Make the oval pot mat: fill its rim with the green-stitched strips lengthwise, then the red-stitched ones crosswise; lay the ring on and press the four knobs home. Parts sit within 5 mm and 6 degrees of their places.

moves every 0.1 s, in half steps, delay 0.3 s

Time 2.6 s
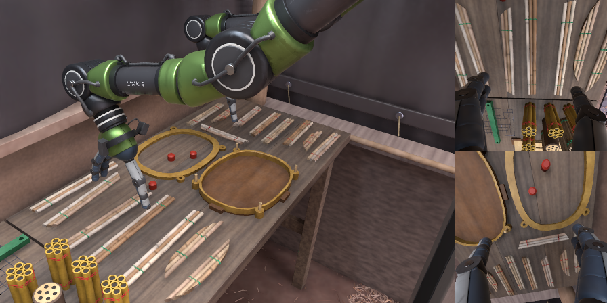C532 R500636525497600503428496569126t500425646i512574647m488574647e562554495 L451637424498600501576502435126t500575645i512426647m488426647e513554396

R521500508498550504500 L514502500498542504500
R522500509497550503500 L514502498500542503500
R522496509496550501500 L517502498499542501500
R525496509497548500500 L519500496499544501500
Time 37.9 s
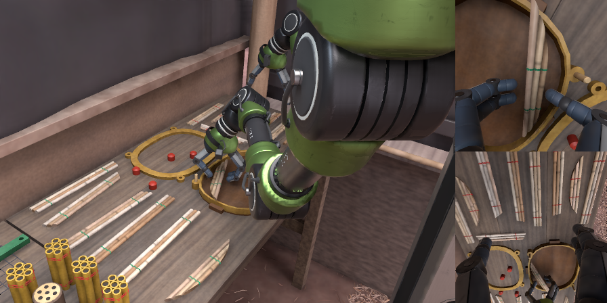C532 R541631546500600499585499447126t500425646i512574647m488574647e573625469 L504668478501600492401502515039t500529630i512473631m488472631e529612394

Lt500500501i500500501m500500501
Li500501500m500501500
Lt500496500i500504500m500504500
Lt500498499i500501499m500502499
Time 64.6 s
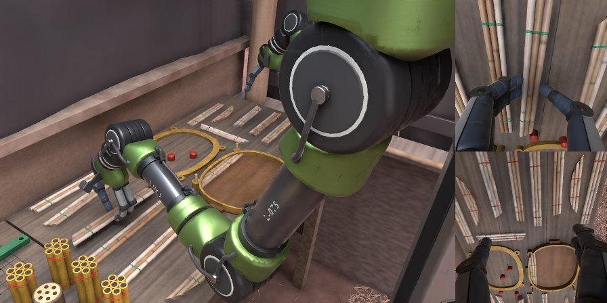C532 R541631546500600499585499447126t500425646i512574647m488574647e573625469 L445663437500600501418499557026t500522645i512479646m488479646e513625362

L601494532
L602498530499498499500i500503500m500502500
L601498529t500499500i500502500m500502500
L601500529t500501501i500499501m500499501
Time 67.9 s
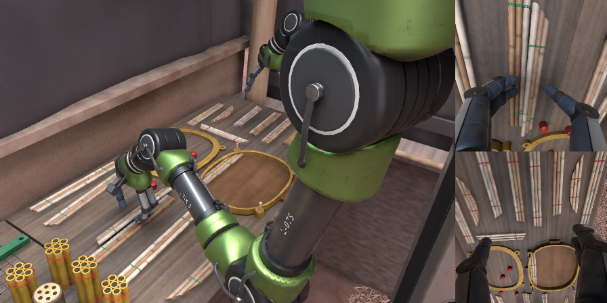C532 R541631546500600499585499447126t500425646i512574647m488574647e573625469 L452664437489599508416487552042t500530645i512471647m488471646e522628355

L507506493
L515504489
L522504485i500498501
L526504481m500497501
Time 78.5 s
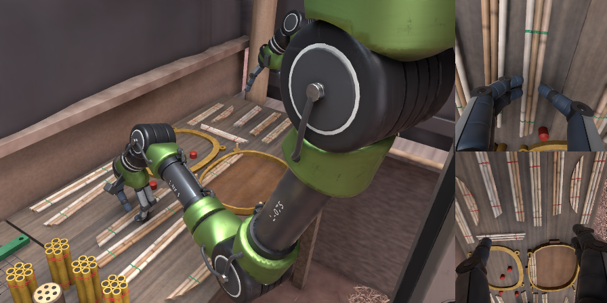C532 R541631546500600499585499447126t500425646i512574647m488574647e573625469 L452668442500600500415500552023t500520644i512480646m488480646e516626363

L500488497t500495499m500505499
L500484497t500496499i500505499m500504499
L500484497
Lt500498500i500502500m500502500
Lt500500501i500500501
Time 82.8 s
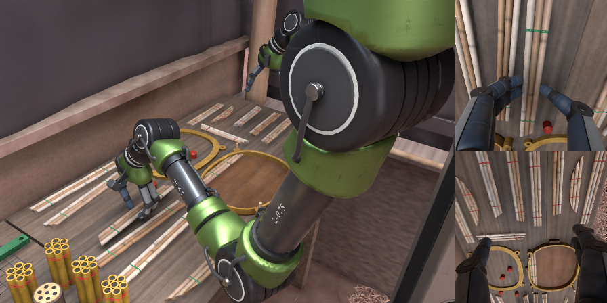C532 R541631546500600499585499447126t500425646i512574647m488574647e573625469 L455664440500600500415500552026t500523645i512479647m488479647e518627361

L522496485
L520498484
L517498486
L515498489m500503499
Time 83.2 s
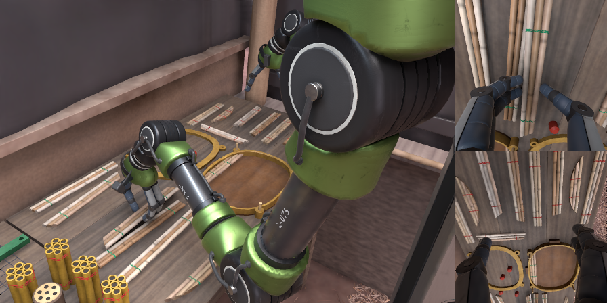C532 R541631546500600499585499447126t500425646i512574647m488574647e573625469 L459664438500600500415500552026t500523645i512479647m488479647e520628358

L512498492
L507500493
hold
hold
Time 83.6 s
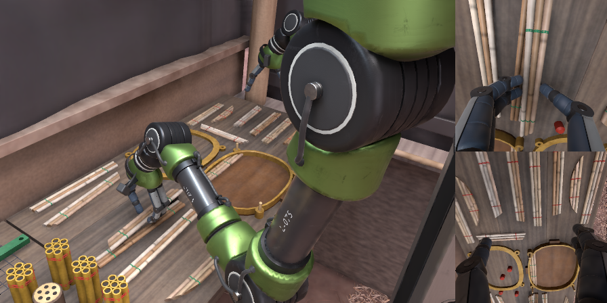C532 R541631546500600499585499447126t500425646i512574647m488574647e573625469 L461664436500600500415500552026t500523645i512479647m488479647e522628356

hold
L504498496
L506498495
L510498493
L513496491
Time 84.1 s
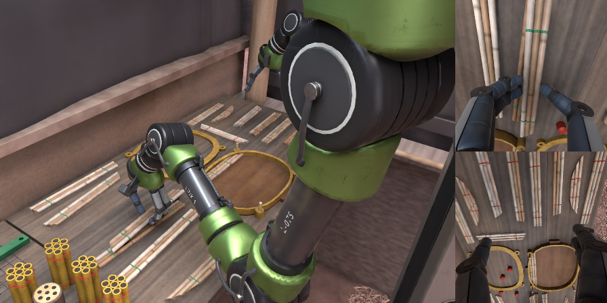C532 R541631546500600499585499447126t500425646i512574647m488574647e573625469 L462664436500600500415500552026t500523645i512479647m488479646e522628356

L517496489
L522496488
L522496488500502500500
L523498487
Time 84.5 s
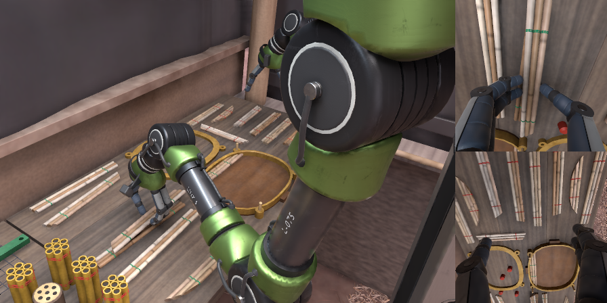C532 R541631546500600499585499447126t500425646i512574647m488574647e573625469 L463664435500600500415500552026t500523645i512479647m488479646e523629355

L523498487
L523498487
L524496488
L524496488
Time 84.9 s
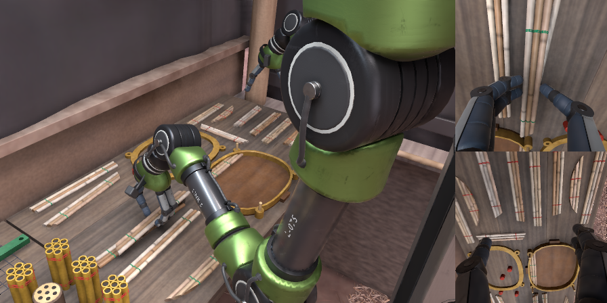C532 R541631546500600499585499447126t500425646i512574647m488574647e573625469 L467663433500600500415500553026t500523645i512479647m488479646e525629352

L524496488
L524498488
L524498488500502500500
L523498487
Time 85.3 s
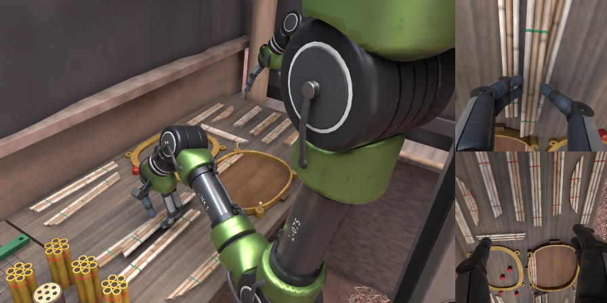C532 R541631546500600499585499447126t500425646i512574647m488574647e573625469 L470663432500600500415500553026t500523645i512479647m488479646e527630350

L522498488
L519498491
L516496493
L512498495
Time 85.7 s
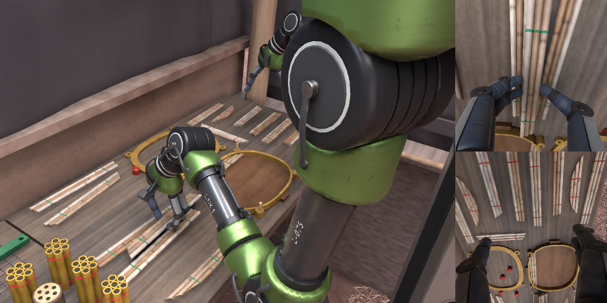C532 R541631546500600499585499447126t500425646i512574647m488574647e573625469 L474663430500600500416500554026t500523645i512479647m488479646e528630348

L507498496
hold
hold
hold
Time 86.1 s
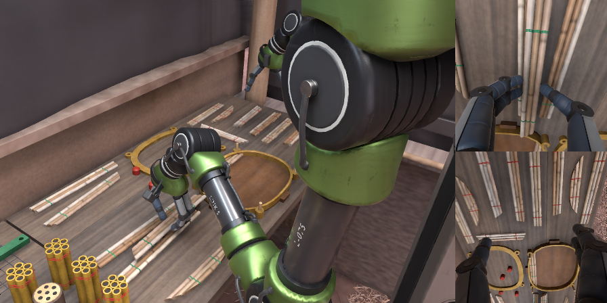C532 R541631546500600499585499447126t500425646i512574647m488574647e573625469 L476662429500600500416500554026t500523645i512479647m488479646e529630346

L503496500
L503494503
L505490506
L507488510
L511488515
L514490517501500501500
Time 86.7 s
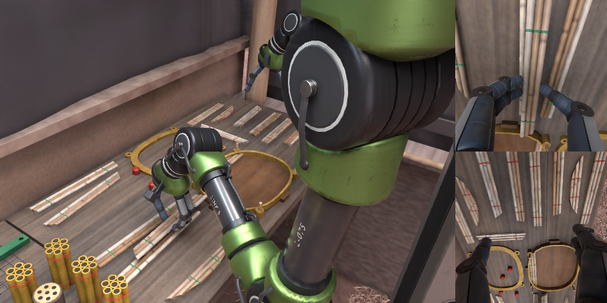C532 R541631546500600499585499447126t500425646i512574647m488574647e573625469 L477662430500600500416500554026t500523645i512479647m488479646e529630347

L518494522
L518498525
L520498528503500503500
L522498529
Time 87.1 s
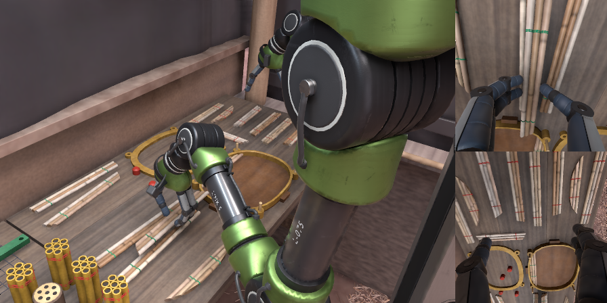C532 R541631546500600499585499447126t500425646i512574647m488574647e573625469 L478661432499600500416499554026t500523645i512479647m488479646e529630349

L522498529
L520498530
L519498529501502501500
L519498529503502503500
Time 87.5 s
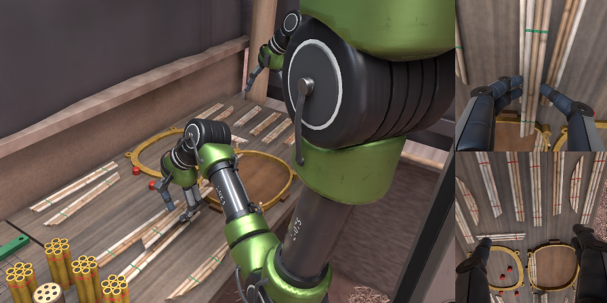C532 R541631546500600499585499447126t500425646i512574647m488574647e573625469 L481660437498600501416498554026t500523645i512479647m488479646e528630351

L520498528
L520500528
L522500529501500501500
L520500530503500503500
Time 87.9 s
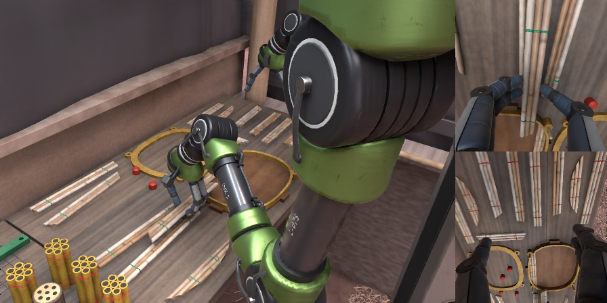C532 R541631546500600499585499447126t500425646i512574647m488574647e573625469 L484660442497600502416497555026t500523645i512479647m488479646e528629354

L520500530
L522500529
L522498529
L522498529503500500500
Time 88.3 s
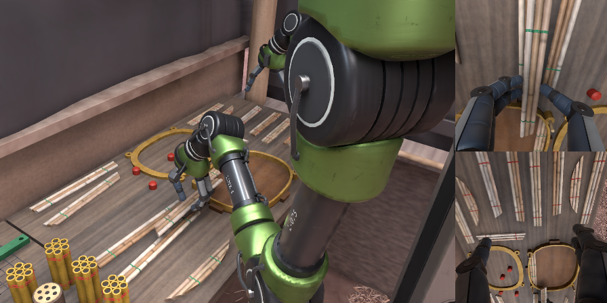C532 R541631546500600499585499447126t500425646i512574647m488574647e573625469 L487661447496600503416495555026t500523645i512479647m488479646e528629357

L520498530503500503500
L520500528
L520500528503500503500
L520498528
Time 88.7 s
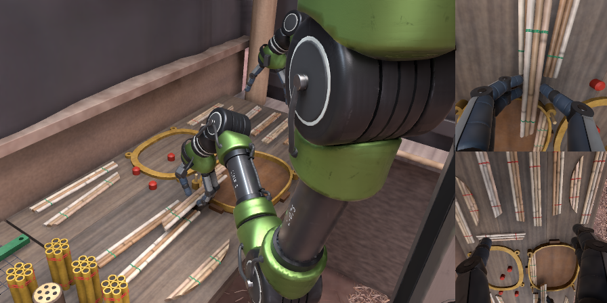C532 R541631546500600499585499447126t500425646i512574647m488574647e573625469 L490661452495600503416494555026t500523645i512479647m488479646e528628360

L519498529
L520498530501500501500
L520498530
L522498529503500503500
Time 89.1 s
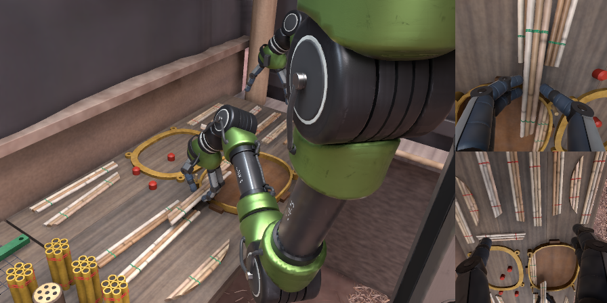C532 R541631546500600499585499447126t500425646i512574647m488574647e573625469 L493661456494600504416493554026t500523645i512479647m488479646e528627363

L522498529
L522498529503502503500
L522498529
L522498529503500503500
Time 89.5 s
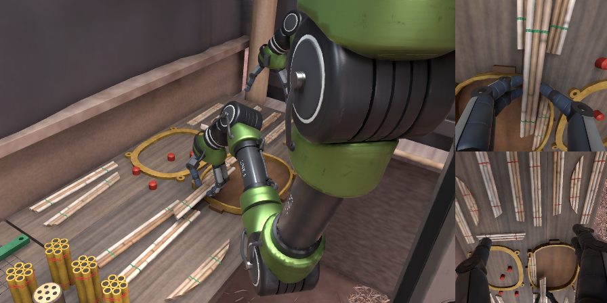C532 R541631546500600499585499447126t500425646i512574647m488574647e573625469 L496661461493600505416492554026t500523645i512479647m488479646e529626367

L522500529
L522498529503500503500
L522498529
L522498529
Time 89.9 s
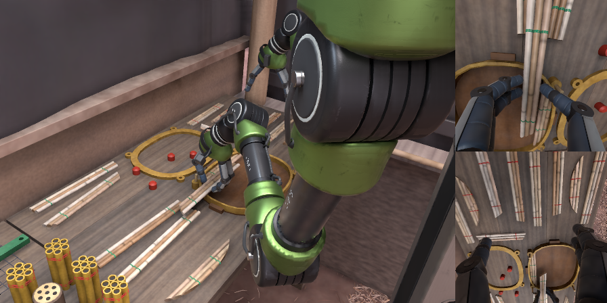C532 R541631546500600499585499447126t500425646i512574647m488574647e573625469 L499661466492599506417490555026t500523645i512479647m488479646e529625370

L520498530501500501500
L520498530
L520498530503500503500
L520498530
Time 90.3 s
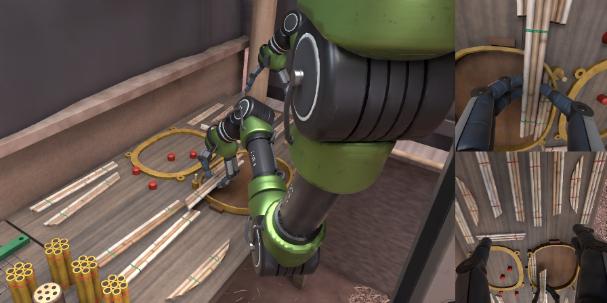C532 R541631546500600499585499447126t500425646i512574647m488574647e573625469 L502661471491599507417489555026t500523645i512479647m488479646e530623374

L520500530503500503500
L520500530
L520498530
L522498529501502501500
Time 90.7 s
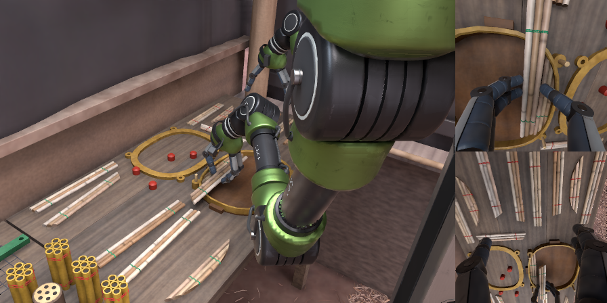C532 R541631546500600499585499447126t500425646i512574647m488574647e573625469 L505661476490599507417487554026t500523645i512479647m488479646e531622378

L520498528503502503500
L522498526
L519498526503500503500
L518498525
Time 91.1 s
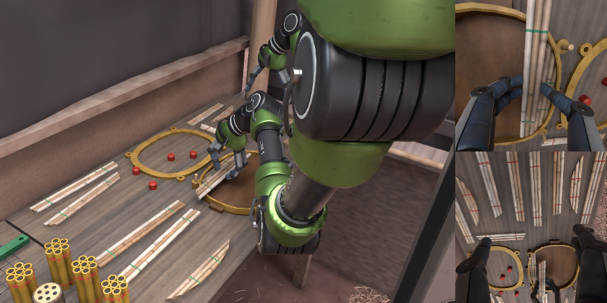C532 R541631546500600499585499447126t500425646i512574647m488574647e573625469 L508661481489599508417486555026t500523645i512479647m488479646e532620382

L515498522
L512498519501500501500
L509498513t500498500i500503499
L507498510
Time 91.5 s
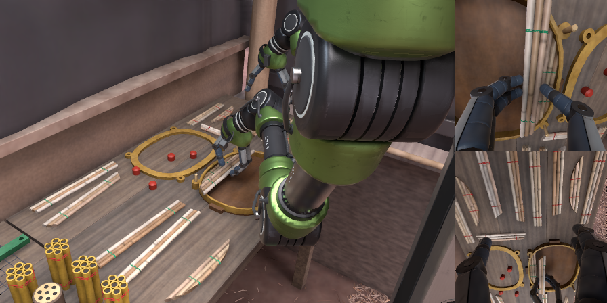C532 R541631546500600499585499447126t500425646i512574647m488574647e573625469 L511661486487599509418484555026t500523645i512479647m488479646e533618386

hold
hold
hold
hold
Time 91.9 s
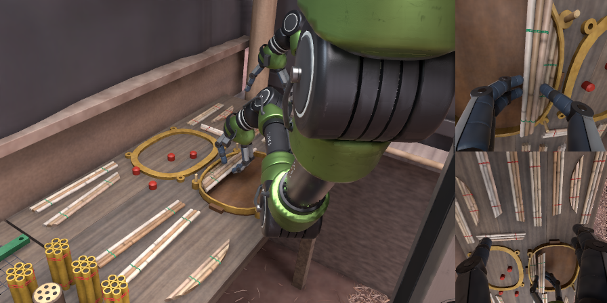C532 R541631546500600499585499447126t500425646i512574647m488574647e573625469 L512661488487599509418484555026t500523645i512480646m488480646e534617388

L503500497
L503504497500500503500
L503508497t500497499
L501512499t500500501i500499501m500499501
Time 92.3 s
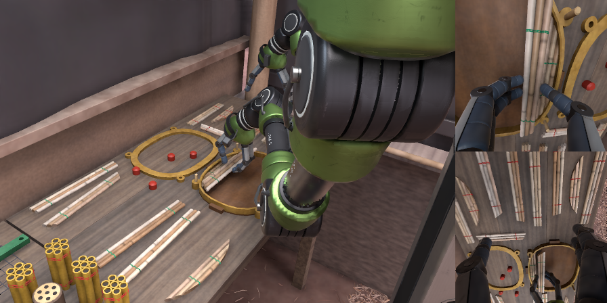C532 R541631546500600499585499447126t500425646i512574647m488574647e573625469 L512661489487599509418484555025t500522645i512480646m488480646e534617388

L503514500500500503500t500500501
L503516500501500504500
L504516499501498504500
L503514497501498504500
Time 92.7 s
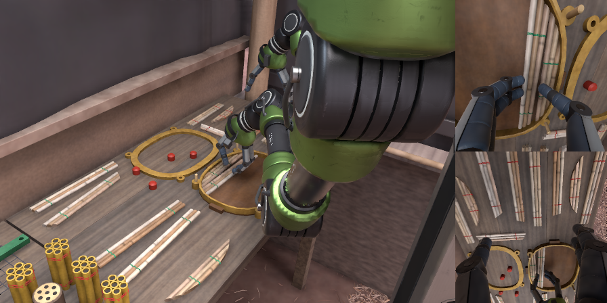C532 R541631546500600499585499447126t500425646i512574647m488574647e573625469 L513663489486599509418483555023t500521646i512481646m488480647e534617388

L503510497
L501508499500500503500
hold
Lt500504500i500497500m500497500
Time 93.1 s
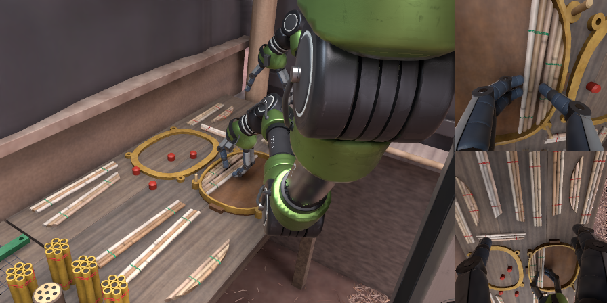C532 R541631546500600499585499447126t500425646i512574647m488574647e573625469 L513665489483598509418481554023t500521646i512480647m488480647e535617388

Lt500508500i500493500m500493500
Lt500510500
Lt500509500
Lm500496500
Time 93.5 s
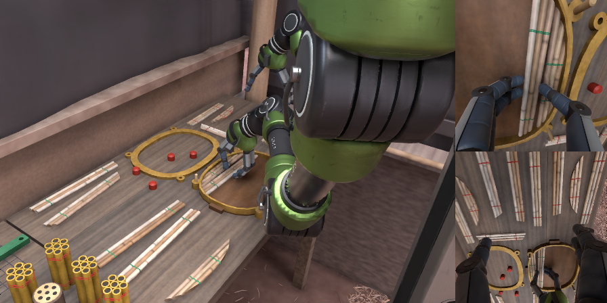C532 R541631546500600499585499447126t500425646i512574647m488574647e573625469 L513666489483598509418480554027t500522646i512478647m488478647e535617388

Lt500501500m500496500
Lt500498500
Li500499500
Lt500498500
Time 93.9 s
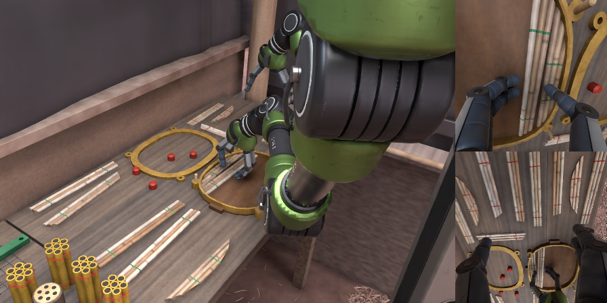C532 R541631546500600499585499447126t500425646i512574647m488574647e573625469 L513666489483598509418480554039t500530646i512474647m488474646e535616388

Lm500497501
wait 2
L499498499
L494496500
L491496503
L489498502
L489498502
L489498502
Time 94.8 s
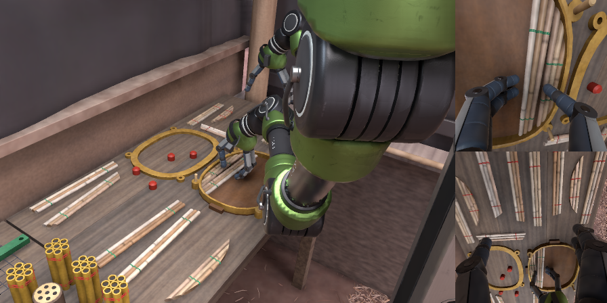C532 R541631546500600499585499447126t500425646i512574647m488574647e573625469 L513666489483598509418480554039t500528646i512473647m488472647e534616388

Lm500501500
L496500501
Lm500502500
hold
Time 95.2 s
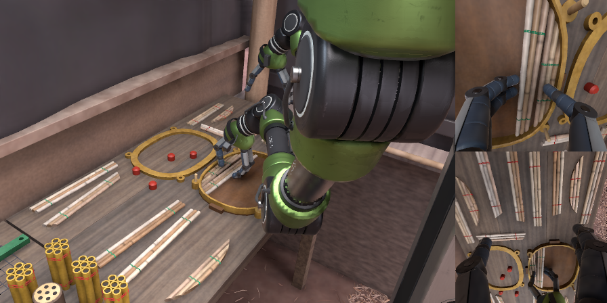C532 R541631546500600499585499447126t500425646i512574647m488574647e573625469 L511665490483598509418481554039t500528646i512473647m488470647e534616389

Lm500502500
hold
hold
L499498501m500501500
L498498504
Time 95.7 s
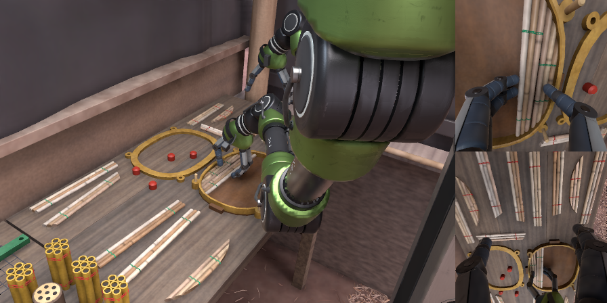C532 R541631546500600499585499447126t500425646i512574647m488574647e573625469 L510666490483598509418480554038t500528646i512473647m488472647e534616389

Lm500501500
Lm500501500
hold
hold
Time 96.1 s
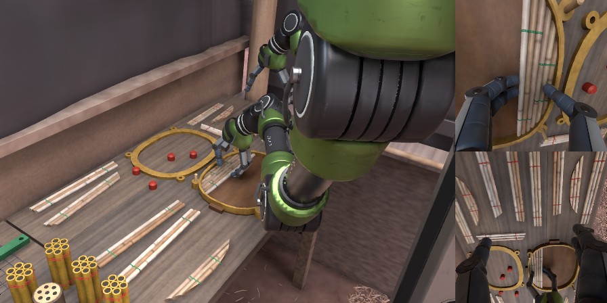C532 R541631546500600499585499447126t500425646i512574647m488574647e573625469 L510666491483598509418481554038t500528646i512473647m488473647e534615390

L502488496i500501500
L502476493
L498466483500500497500
L488462470496500493500
L473456448493498487500m500500499
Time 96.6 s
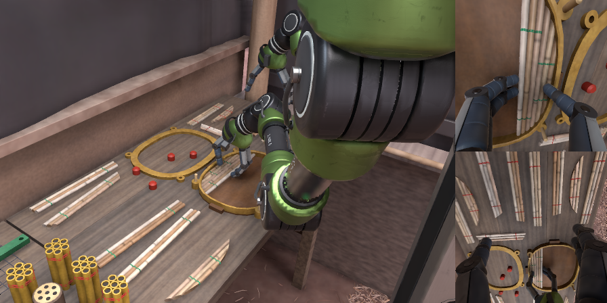C532 R541631546500600499585499447126t500425646i512574647m488574647e573625469 L510664491483598509418480554038t500528646i512473647m488473647e534615390

L460452428491498484500
L449460408491498484500m500499500
L446474395493498487500
L444488391495498491500
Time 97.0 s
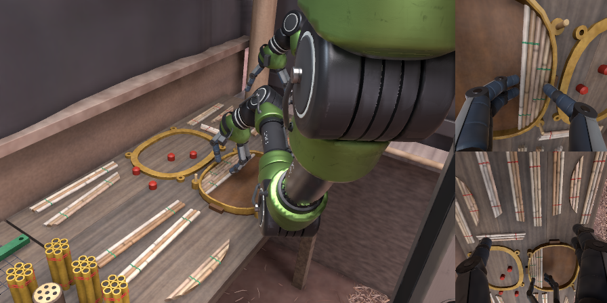C532 R541631546500600499585499447126t500425646i512574647m488574647e573625469 L507658485488599507417486554037t500528646i512473647m488474646e532618386

L442496390497498494500
L440500389496498496500
L439502390497498497500
L440502389497498497500
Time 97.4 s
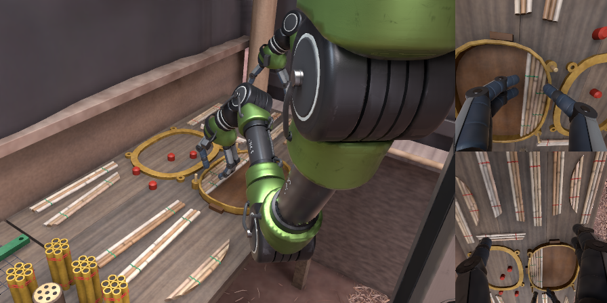C532 R541631546500600499585499447126t500425646i512574647m488574647e573625469 L499655469494600504416493554038t500528646i512473647m488473647e528623375

L443502389497498497500
L443502389497498497500
L442502388497498497500
L440504389499498496500
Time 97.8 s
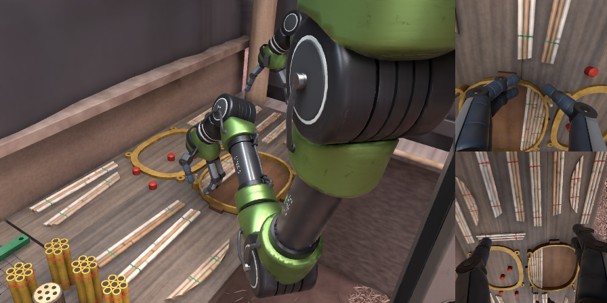C532 R541631546500600499585499447126t500425646i512574647m488574647e573625469 L489656452496600503415495553038t500528646i512473647m488473647e527627362

L439506388499498496500
L440510389497498497500
L444516393497498497500
L456534415
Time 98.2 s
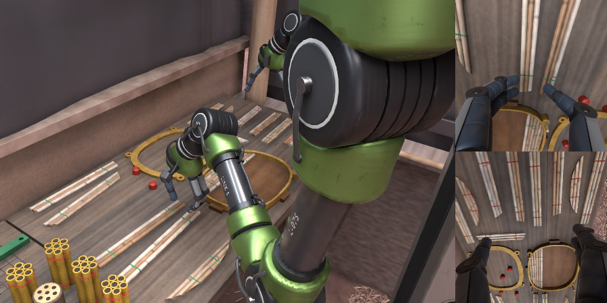C532 R541631546500600499585499447126t500425646i512574647m488574647e573625469 L480656435498600502415497552038t500528646i512473647m488473647e528630350

L471552440
L486556467
L495548483
L499532493
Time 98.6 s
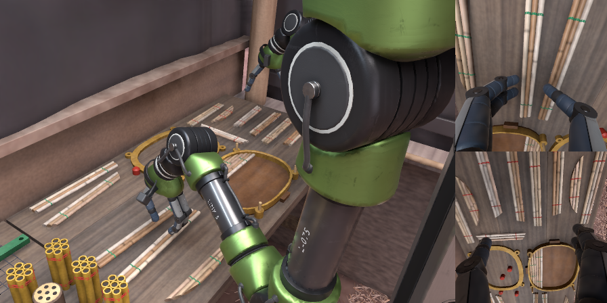C532 R541631546500600499585499447126t500425646i512574647m488574647e573625469 L472661421500600501414499551038t500528646i512473647m488473647e531631342

L500516494500500500500
hold
hold
hold
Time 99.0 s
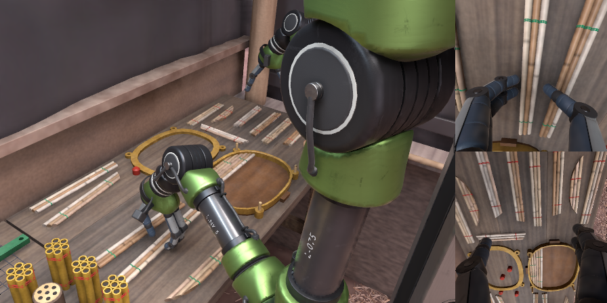C532 R541631546500600499585499447126t500425646i512574647m488574647e573625469 L472667419500600501414499551038t500528646i512473647m488473647e533631340

hold
L504502496
L504504493
L504506493
L503506494
hold
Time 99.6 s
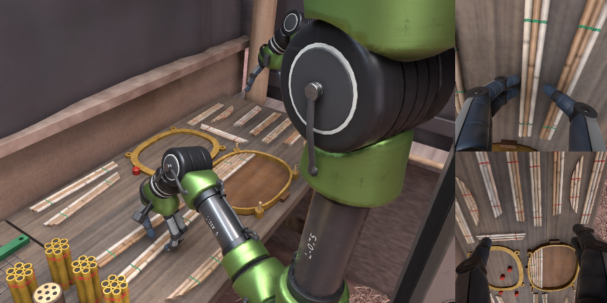C532 R541631546500600499585499447126t500425646i512574647m488574647e573625469 L472667419500600501414500551038t500528646i512473647m488473647e533631339

hold
Lt500495500i500505500m500505500
hold
Lt500495500i500505500
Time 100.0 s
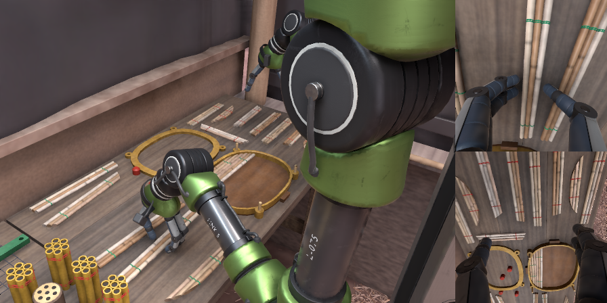C532 R541631546500600499585499447126t500425646i512574647m488574647e573625469 L472668418500600501414499551038t500528646i512473647m488473647e533631339

Lt500498500i500501500m500501500
Lt500496499i500503500m500502500
Lt500494498i500504499m500504499
hold
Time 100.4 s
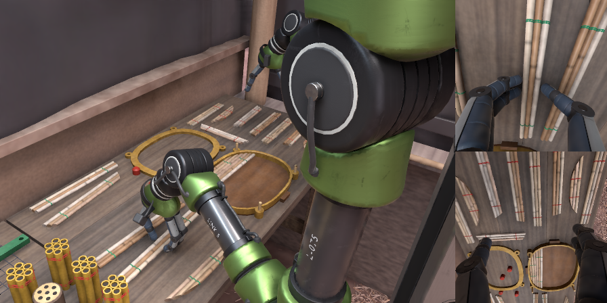C532 R541631546500600499585499447126t500425646i512574647m488574647e573625469 L472668418500600501414499551030t500524646i512478647m488477647e533631339

hold
hold
L499500499
L499496499
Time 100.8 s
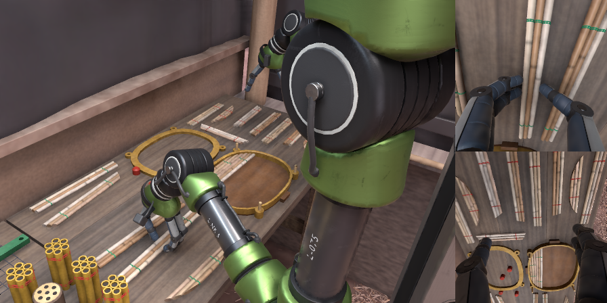C532 R541631546500600499585499447126t500425646i512574647m488574647e573625469 L472668418500600501414500551026t500522645i512479646m488478646e533631339

L499492499i500504499
L500488497
L501482499
L501478499
L501474499
L501474499
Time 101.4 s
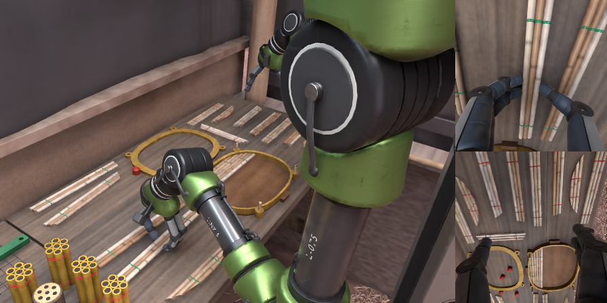C532 R541631546500600499585499447126t500425646i512574647m488574647e573625469 L472667418500600501414500551026t500522645i512479646m488478646e533631339

L504476502
L507478507
L509482513
L512488516
